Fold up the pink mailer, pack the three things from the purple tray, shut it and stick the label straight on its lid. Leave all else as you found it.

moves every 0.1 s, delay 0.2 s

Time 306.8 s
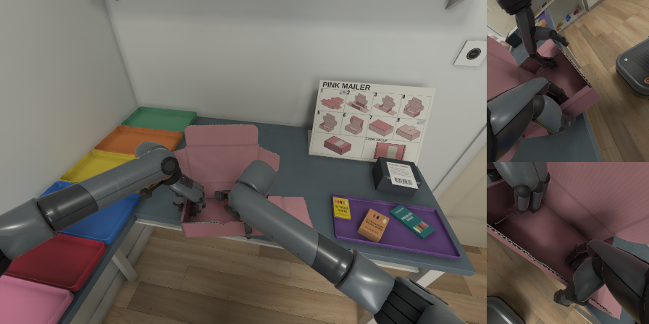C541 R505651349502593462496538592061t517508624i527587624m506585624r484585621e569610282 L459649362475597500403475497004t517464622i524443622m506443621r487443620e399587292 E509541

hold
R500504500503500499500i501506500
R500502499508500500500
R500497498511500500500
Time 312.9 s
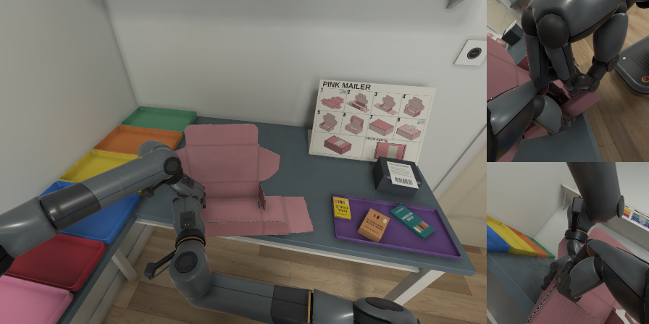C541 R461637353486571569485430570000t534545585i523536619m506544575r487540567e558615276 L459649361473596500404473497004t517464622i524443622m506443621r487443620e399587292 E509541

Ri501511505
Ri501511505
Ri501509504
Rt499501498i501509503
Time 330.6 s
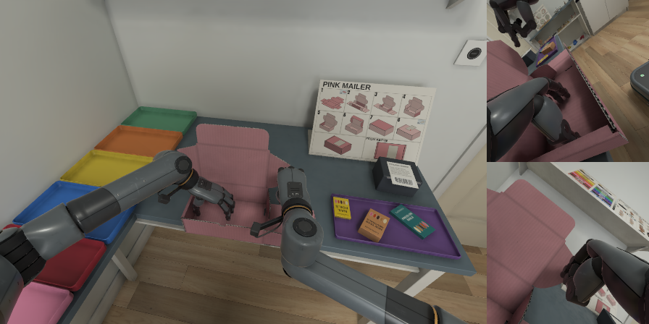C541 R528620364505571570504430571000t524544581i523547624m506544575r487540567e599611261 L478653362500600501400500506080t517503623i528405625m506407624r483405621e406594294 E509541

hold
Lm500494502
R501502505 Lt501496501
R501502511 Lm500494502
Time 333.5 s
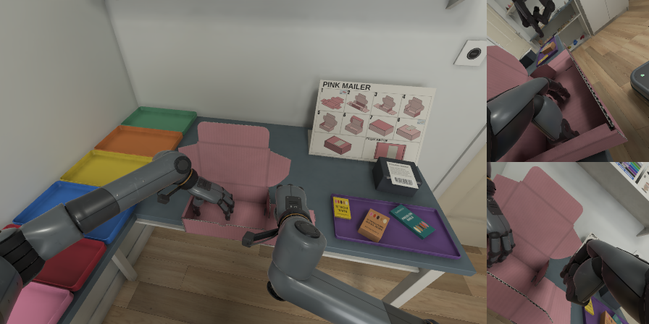C541 R526627343506592539513461591000t524544581i524548624m506544575r487540567e596614258 L477653362500600501400500505079t517501624i528405625m506405624r483405621e406594294 E509541

hold
hold
Lt500497500m500491501
R501504498498500500500
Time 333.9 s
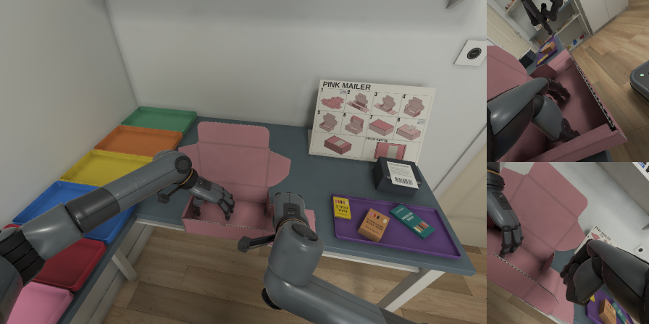C541 R525628340506594533514466593000t524544581i524548624m506544575r487540567e595615257 L477653362500600501400500505079t517501624i528405625m506405624r483405621e406594294 E509541

R503509486495501501500
R504514479492501501500
R504518485492500501500
R503523494492500501500 Lt500498500
R503528501492500501500e502500495
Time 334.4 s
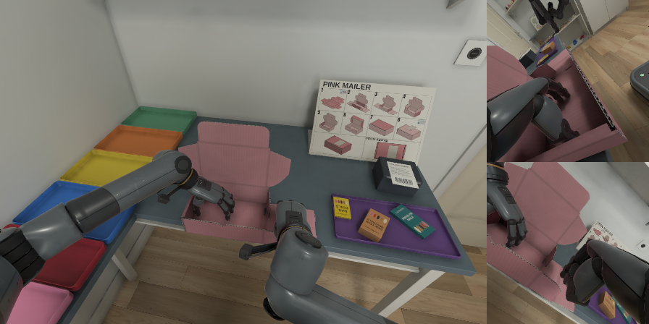C541 R526633332505597526515474595000t524544581i524548624m506544575r487540567e597616252 L477653363500600501400500505079t517501624i528405625m506405624r483405621e406594294 E509541

R503526506494500501500
R503517510
R503507514
R502502517 Lm500491502
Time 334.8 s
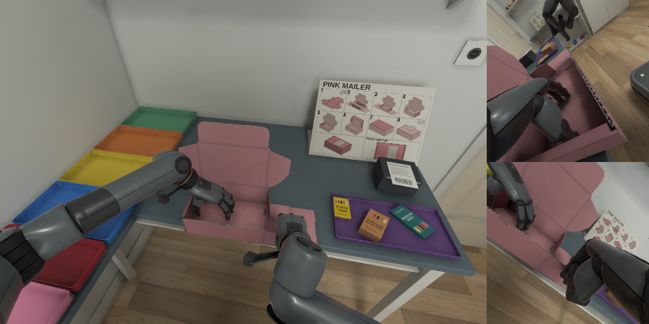C541 R527643332504599516515483597000t524544581i524548624m506544575r487540567e597617251 L477653362500600501400500505079t517501623i528405625m506405624r483405621e406594294 E509541

R502502518
R500501519
R498501520
R495501521 Lm500491501
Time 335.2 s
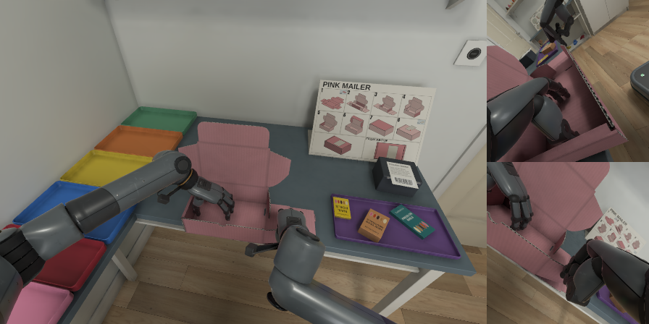C541 R528644338504599516515483597000t524544581i523547624m506544575r487540567e595616255 L478653363500600501400500505079t517501623i528405625m506405625r483405621e406594294 E509541

R491502519
R487502517e489499516
R485502514e488499515 Lt501498501
R484502512e487500513
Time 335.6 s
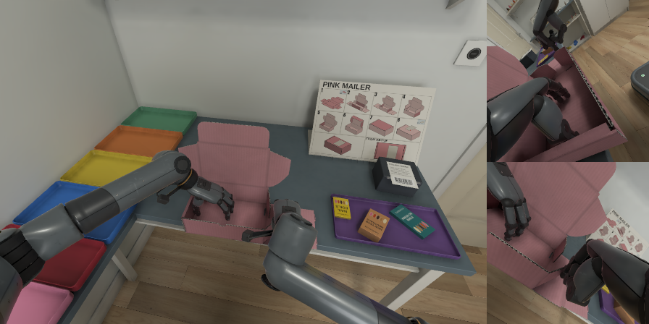C541 R525644345504599516515483597000t524544581i523547624m506544575r487540567e591616261 L477653363501600501400501505079t517501623i528405625m506405625r483405621e406594294 E509541

R483501509
R483502505 Lm500490500
R483502502
R484502499 Lt500499500
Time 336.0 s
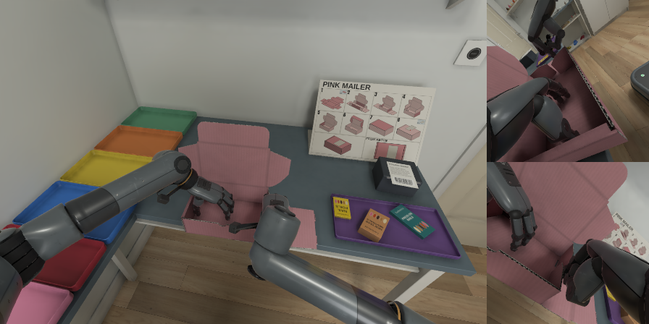C541 R518643349504599516515483597000t524544581i523547624m506544575r487540567e585616266 L477653362500600501400500505079t517501624i528405625m506405625r483405621e406594294 E509541

R485502497
R488502496
R493502498
R504503504
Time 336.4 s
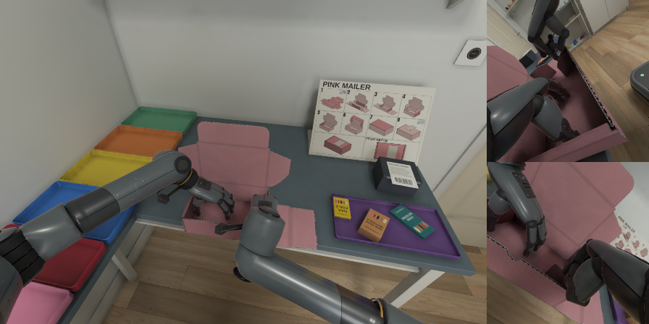C541 R511644347504599517515483597000t524544581i524547624m506544575r487540567e580617267 L477653362500600501400500505079t517501624i528405625m506405624r483405621e406594294 E509541

R514503509
R521502509
R524501507501500500500e519496493
R526501504505500499500e522496489 Lt500500499
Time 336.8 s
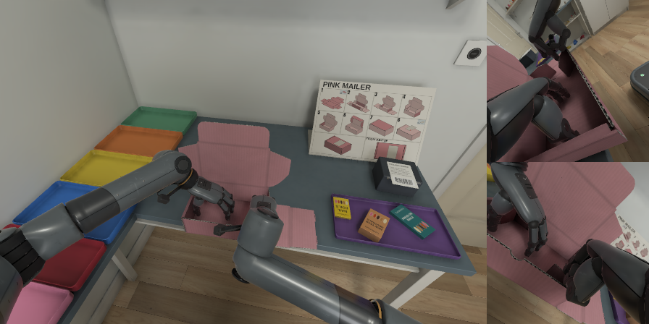C541 R515644349504599517515483597000t524544581i524548624m506544575r487540567e583617266 L477653362500600501400500505079t517501624i528405625m506405624r483405621e406594294 E509541

R523501505509500499500e520497487
R515503511512500498500e513498490 Lm500491501
R510503516512500498500e507498496
R509503519511500498500 Lt500500501
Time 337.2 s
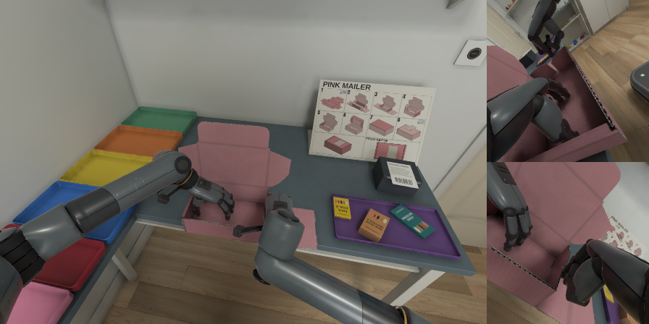C541 R524644351505596526515473595000t524544581i524547624m506544575r487540567e591616261 L477653362500600501400500505080t517501623i528405625m506405624r483405621e406594294 E509541

R508503517509500499500
R504502510
R501502504501500500500
hold
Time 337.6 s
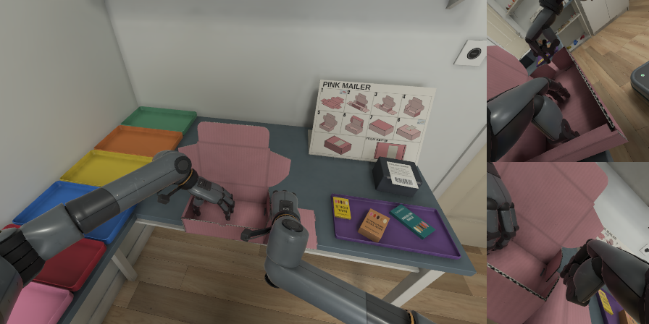C541 R527644357507591540514459590000t524544581i524547624m506544575r487540567e593615261 L478653362500600501400500505080t517501624i528405625m506405624r483405621e406594294 E509541

hold
R501502496496500500500 Lt500499500i500501500m500498500
R501501490492500501500 Lt500495500i500504500m500502500
R499500487489500502500 Lt500494500
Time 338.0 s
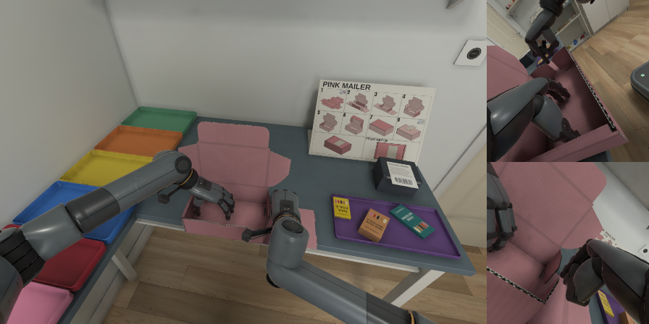C541 R527644356507592539514460591000t524544581i524547624m506544575r487540567e593615260 L478653362500600501400500505080t517501624i528405625m506404625r483405621e406594294 E509541

R496500487488500502500 Lt500493501m500502501
R492501488487500502500 Lt500494501i500502501
R488501491488500502500 Lt500495501i500501501m500501501
R483500499492500501500e487500513
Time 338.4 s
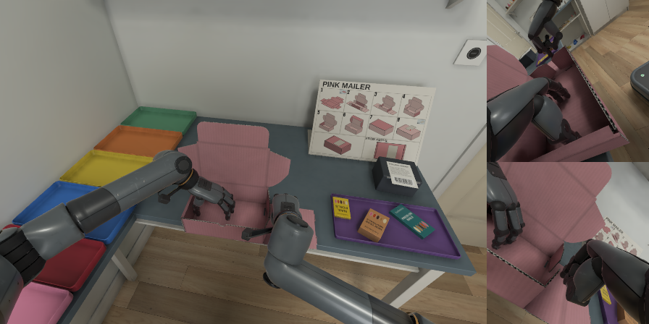C541 R526644349504597523515477596000t524544581i524547624m506544575r487540567e592616260 L478653362500600501400500505080t517502624i528407625m506405624r483405621e406594294 E509541

R480501506e485499516 Lt500497500i500499500
R478502506 Lm500501501
R479502503 Li500500499
R480501499
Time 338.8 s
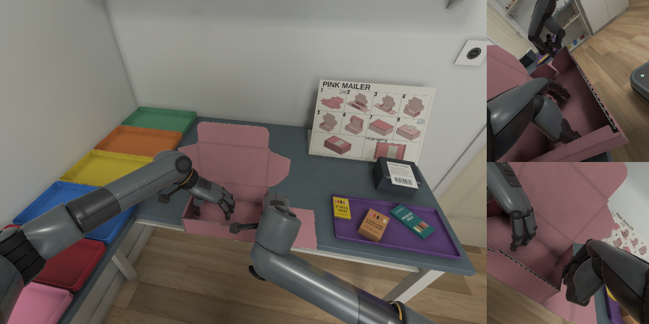C541 R517644349503599516515483597000t524544581i523547624m506544575r487540567e586616265 L478653362500600501400500505080t517502623i528407625m506405624r483405621e406594294 E509541

R482500496
R484500493i500499500 Lt500497501m500500501
R487501492 Li500499501
R493502495 Lt500497501
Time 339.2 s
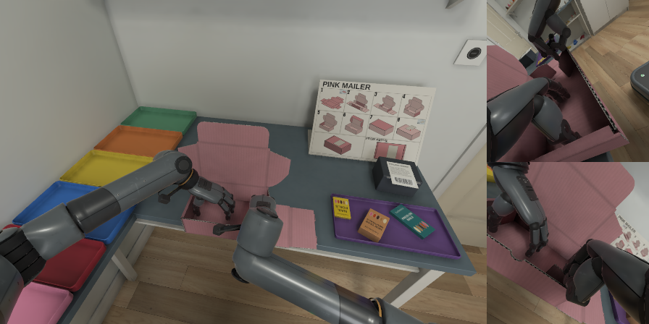C541 R509643346503599516515483597000t524544581i524548624m506544575r487540567e580617267 L478653362500600501400500505080t517503623i528407624m506405624r483405621e406594294 E509541

Lt500498500
hold
Ri500498499 Lt500497501i500501500
Lt500497501
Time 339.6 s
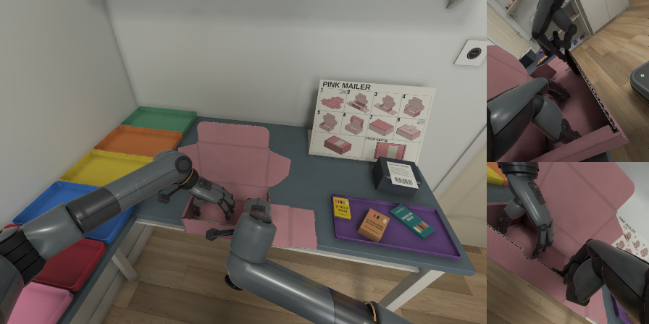C541 R508644344503599516515483597000t524544581i524548624m506544575r487540567e579618267 L478653362500600501400500505080t517502623i528406625m506405624r483405621e406594294 E509541

Ri500497499 Li500500499
Ri500500501 Lt500496500
Ri500499500 Lt500495500i500501500m500501501
hold
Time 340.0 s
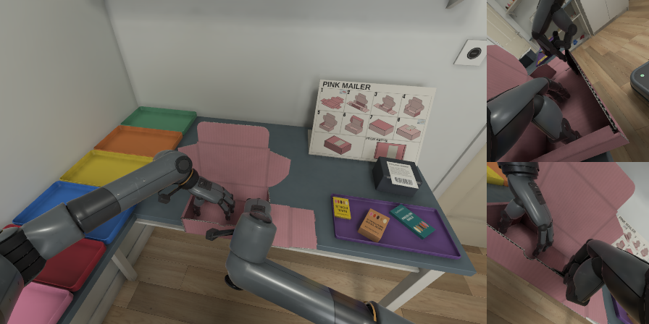C541 R508644344503599516515483597000t524544581i523547624m506544575r487540567e579618267 L478653362500600501400500505080t517502624i528406624m506405624r483405621e406594294 E509541

Lt500496501
Ri500497499 Lt500497501i500500501
Lm500500501
hold
Lt500496500
Lt500493501i500502500m500502501
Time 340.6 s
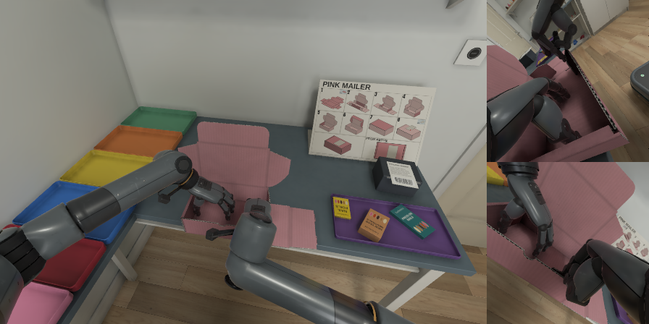C541 R508644345503599516515483597000t524544581i524548624m506544575r487540567e579618267 L478653362500600501400500505080t517502624i528406625m506405624r483405621e406594294 E509541

Lt500492501i500503500
R499502501
Ri500497499 Lt500493501i500502500
Lt500494501
hold
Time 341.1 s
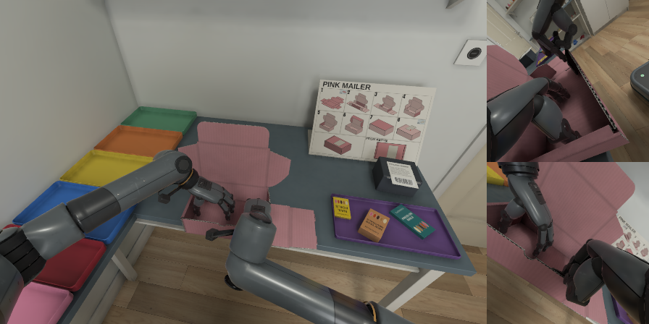C541 R508644344503599516515483597000t524544581i523547624m506544575r487540567e579618266 L478653362500600501400500505080t517502624i528406625m506405624r483405621e406594294 E509541

R502501505 Lt500495500i500501500
R507502509 Lm500501501
R512502512i500497499
R516502511 Lt500496501
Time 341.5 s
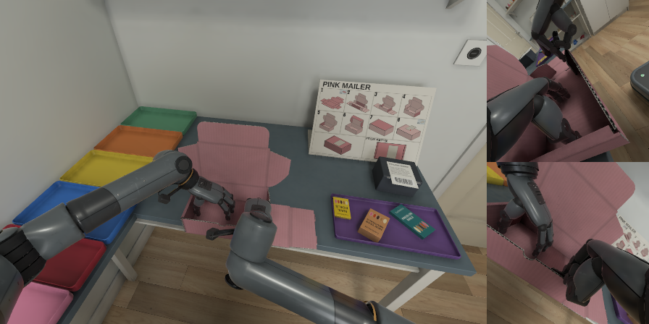C541 R509644346503599516515483597000t524544580i523547624m506544575r487540567e580618267 L478653362500600501400500505080t517502623i528406625m506405624r483405621e406594294 E509541

R518501509e513496499 Li500501500m500501501
R519501506i500498499e515495497 Lt500497501
R520501502i500499500 Li500499500m500500501
R520502497i500501500 Lt500498500
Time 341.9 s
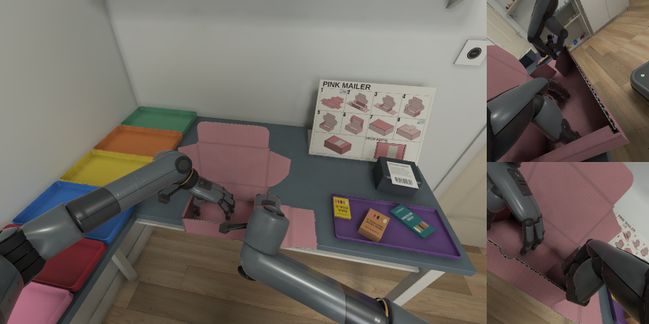C541 R516644349503599516515483597000t524544581i523547624m506544575r487540567e585616266 L478653362500600501400500505080t517502624i528406625m506405624r483405621e406594294 E509541

R519502499503500499500
R517501506509500498500i500500501
R513501512512500498500i500499500
R508502515511500498500i500499500
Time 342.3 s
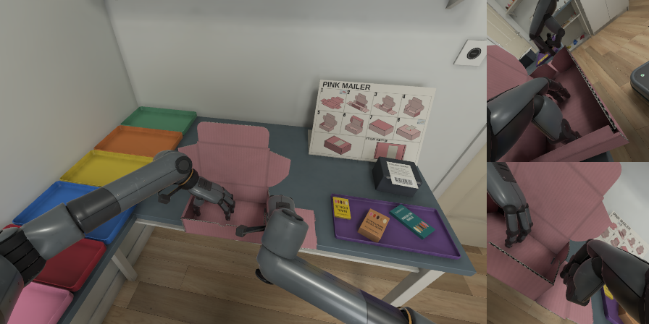C541 R525644349504597523515477596000t524544581i524548624m506544575r487540567e592615261 L478653362500600501400500505080t517502623i528406625m506405624r483405621e406594294 E509541

R503503517510500498500
R500503518510500499500
R498502513507500499500
R499501507
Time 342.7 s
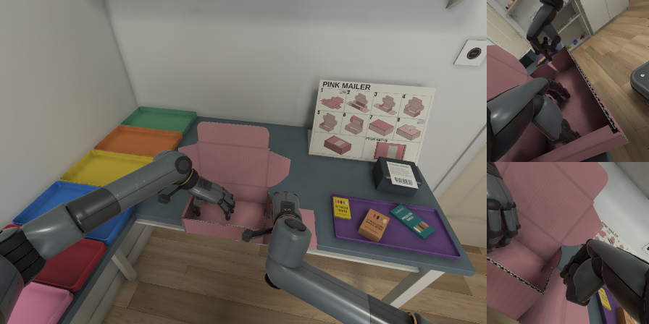C541 R527644356507592538514461591000t524544581i524548624m506544575r487540567e592615260 L478653362500600501400500505080t517502623i528406625m506405624r483405621e406594294 E509541

hold
hold
hold
R502502510e501497506
R502502517e499496510
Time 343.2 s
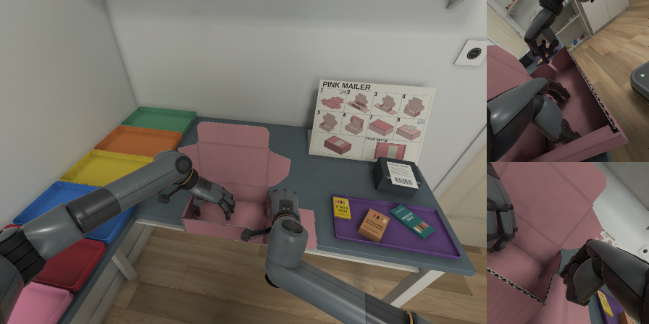C541 R527644357507591541514459590000t524544581i524548624m506544575r487540567e592615260 L478653362500600501400500505080t517502623i528406625m506405624r483405621e406594294 E509541

R497502517e495497510
R492502513
R486502508
R481502504
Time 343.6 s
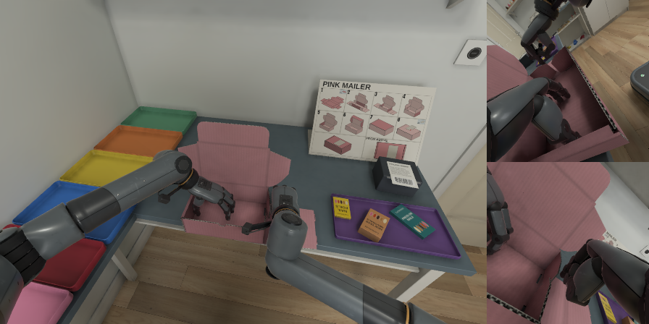C541 R526644362507591541514459590000t524544581i524548624m506544575r487540567e590614265 L478653362500600501400500505080t517502623i528406625m506405624r483405621e406594294 E509541

R480502505
R480501508
R483501511
R485502514
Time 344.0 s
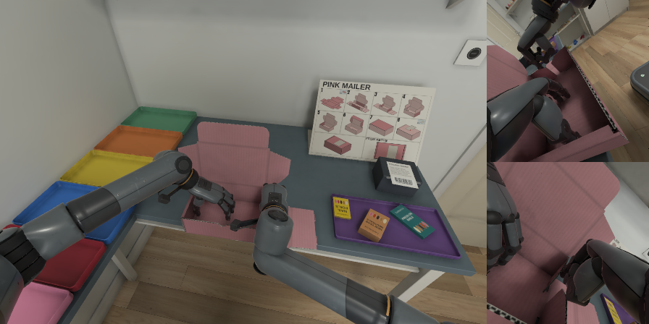C541 R519644364508591541514459590000t524544581i524548624m506544575r487540567e583615268 L478653362500600501400500505080t517502623i528406625m506405624r483405621e406594294 E509541

R489501515
R492501513
R496501509
Ri500499499
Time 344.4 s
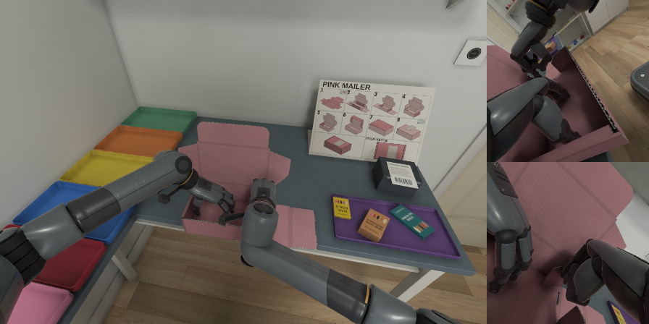C541 R513644369508591540514459590000t524544581i524547624m506544575r487540567e577615273 L478653362500600501400500505080t517502623i528406625m506405624r483405621e406594294 E509541

hold
Ri500499500
hold
hold
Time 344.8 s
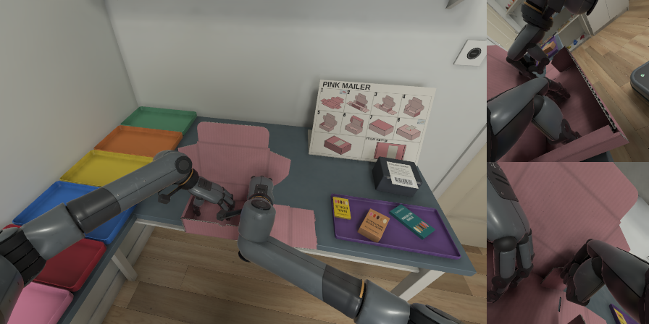C541 R512644371507591541514459590000t524544581i523545623m506544575r487540567e577614273 L478653362500600501400500505080t517502623i528406625m506405624r483405621e406594294 E509541

R504502494i500499500e509500496
R510501487
R515501487i500501500
R519501490
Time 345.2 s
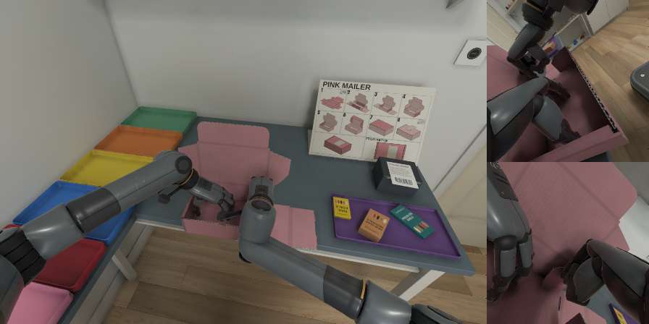C541 R514644368508591541514459590000t524544581i523547624m506544575r487540567e580615271 L478653362500600501400500505080t517502623i528406625m506405624r483405621e406594294 E509541

R522501495
R524501498i500501500
R524501493e521496487
R523499487e522496484
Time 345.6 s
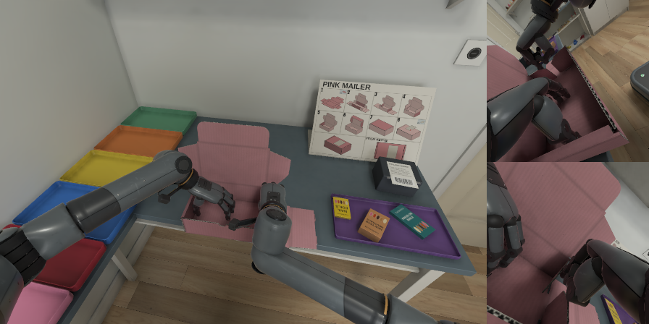C541 R522644364507591541514459590000t524544581i523547624m506544575r487540567e588615265 L478653362500600501400500505080t517502623i528406625m506405624r483405621e406594294 E509541

R519498482500501500500e519499482
R516498480500502500500e515500482
R513499476500503500500e513501481
R511500473499503500500e511501479
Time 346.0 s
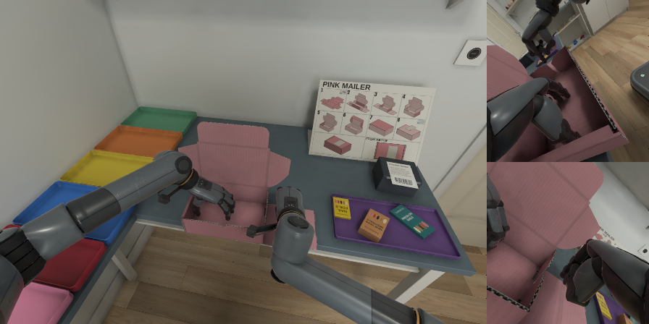C541 R532642357507591541515458590000t524544581i523547624m506544575r487540567e596614258 L478653362500600501400500505080t517503623i528406625m506405624r483405621e406594294 E509541

R509500471499504500500e509501478
R507499470500504500500e508501479
R504500471500503499500
R502501474499503499500
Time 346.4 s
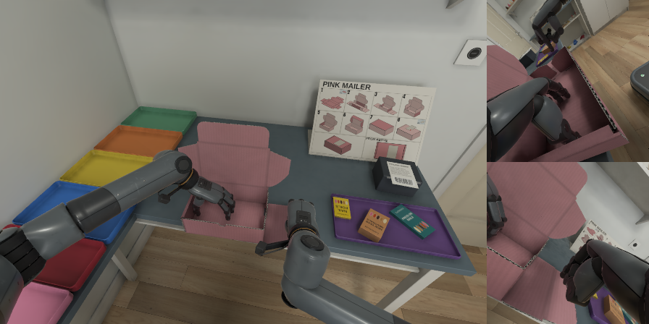C541 R536641344509591541520458589000t524544581i523547624m506544575r487540567e601614248 L478653362500600501400500505080t517503623i528406625m506405624r483405621e406594294 E509541

R501502475500503500500
R500504476501503499500
R499506477501502499500
R497507479501502500500e501501487
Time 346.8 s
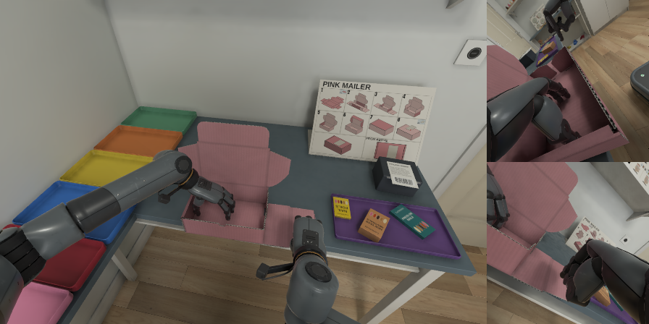C541 R538641331511590541523457587000t524544581i523547624m506544575r487540567e603615240 L478653362500600501400500505080t517503623i528406625m506405624r483405621e406594294 E509541

R496509481501502500500e500501490
R497509483500502499500
R498506491
hold
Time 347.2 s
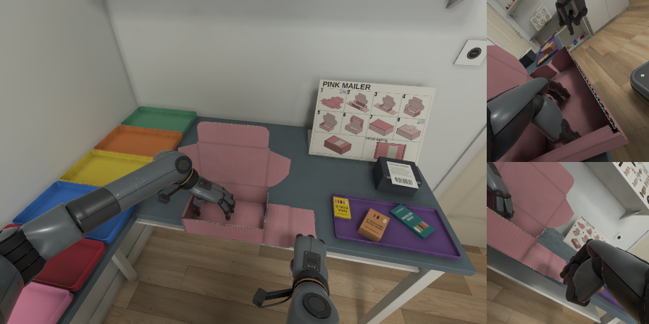C541 R537644321513590543526455586000t524544581i523547624m506544575r487540567e603616234 L478653362500600501400500505080t517503623i528406625m506405624r483405621e406594294 E509541

R500501502
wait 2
R500501502500500500500
Rt500501503i500505502m500500501
Rt499497519i502528505m500504512r500500506
Rt496477538i505554500m500525533r500510529
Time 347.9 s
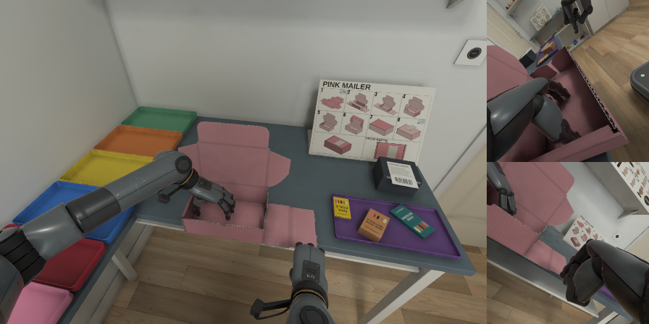C541 R536645319514589543526455586000t524544581i523547624m506544575r487540567e603616233 L478653362500600501400500505080t517503623i528406625m506405624r483405621e406594294 E509541

Rt494448537i507571485m500565537r497548547
Rt494424509i506558478m500579520r494575536
Rt497442493i504532482m500560501r493575511
Rt499465484i501512490
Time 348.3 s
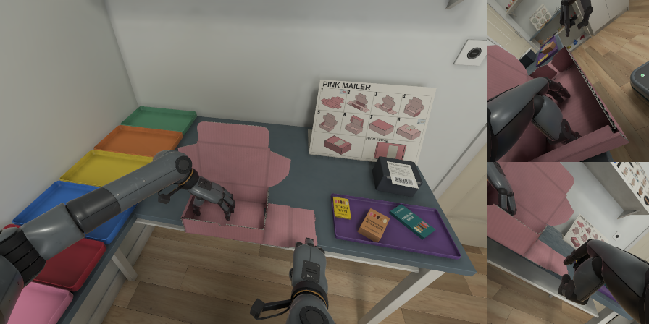C541 R536645319514589542526455586067t519512622i529608622m506583615r486563608e603616233 L478653362500600501400500505080t517503623i528406625m506405624r483405621e406594294 E509541

Ri501505496m500511495r498518493
Rr499510494
Rt500497496m500504498
hold
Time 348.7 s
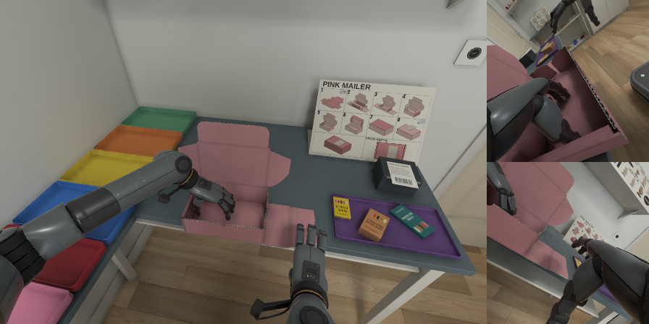C541 R536645319514589543526455586096t517465609i532629607m506629609r480625608e603616233 L478653362500600501400500505080t517503623i528406625m506405624r483405621e406594294 E509541

hold
R500511497
R500521491
R500527489
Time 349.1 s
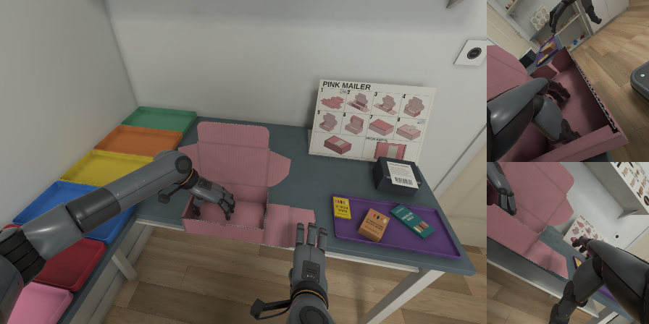C541 R536645319514589543526455586096t517464607i532630606m506631607r480630604e603616233 L478653362500600501400500505080t517503623i528406625m506405624r483405621e406594294 E509541

R500529490e501499492
R500533493e499500496
R499537497e496503498
R500537500e494505500
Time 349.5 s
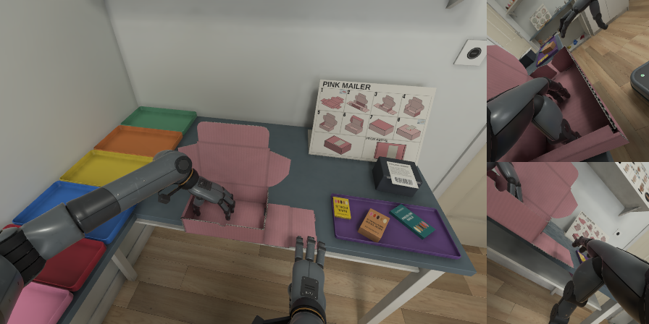C541 R537657314514589543526455586096t517464607i532630606m506631607r480630604e603616229 L478653362500600501400500505080t517503623i528406625m506405624r483405621e406594294 E509541

R501535502e494505501
R501533505e493505503
R501530508e493504506
R502520515
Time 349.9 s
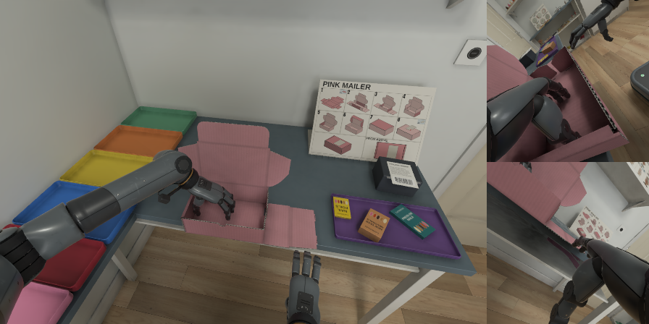C541 R537672313514589543526455585096t517464607i532630606m506631607r480630604e600618230 L478653362500600501400500505080t517503623i528406625m506405624r483405621e406594294 E509541

R503509520
R503503515
hold
hold
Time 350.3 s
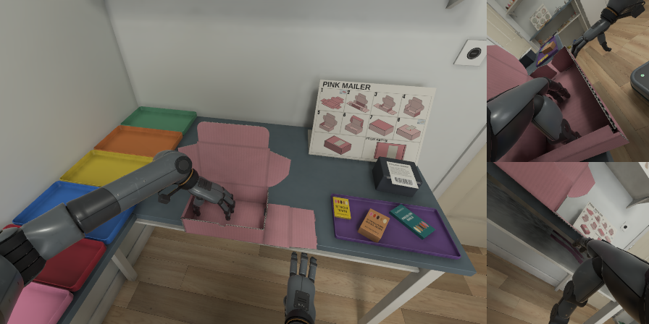C541 R538680319514589543526455585096t517464607i532630606m506631607r480630604e598619233 L478653362500600501400500505080t517503623i528406625m506405624r483405621e406594294 E509541

hold
hold
R500504503504500499500
R500507504508500498500
R501507505510499497500
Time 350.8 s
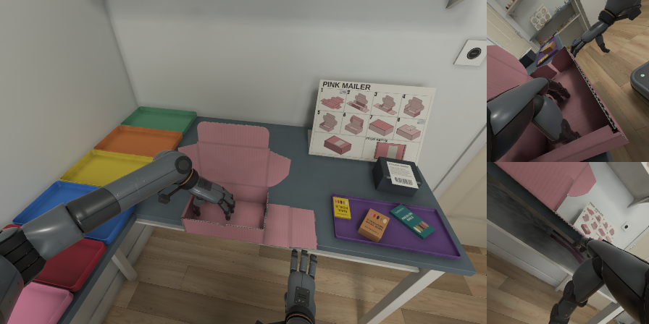C541 R538679320514589543526454585096t517464607i532630606m506631607r480630604e598620233 L478653362500600501400500505080t517503623i528406625m506405624r483405621e406594294 E509541

R502506506511499496500
R502505507511499496500
R502504507511499497500
R503500506509499497500
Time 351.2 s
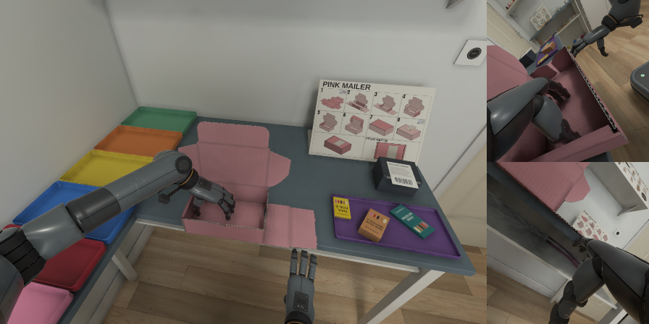C541 R539682322518580557522440577096t517464607i532630606m506631607r480630604e595621235 L478653362500600501400500505080t517503623i528406625m506405624r483405621e406594294 E509541

R503496506507499498500
R503490504503498499500
R504485501498498500500e515491500
R504481500494498502500
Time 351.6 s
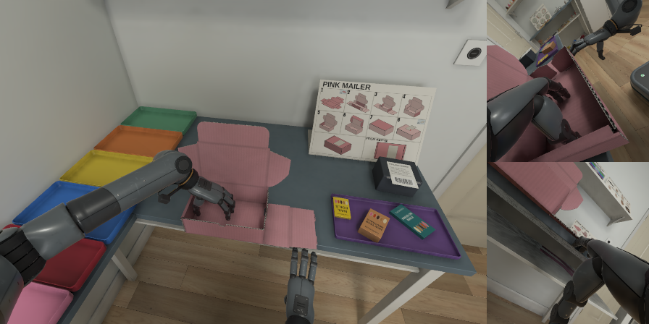C541 R540680324520571567519430569096t517464607i532630606m506631607r480630604e596621236 L478653362500600501400500505080t517503623i528406625m506405624r483405621e406594294 E509541

R504481500491498502500
R504482501488497503500
R505483503486496503500
R505483504485496503500
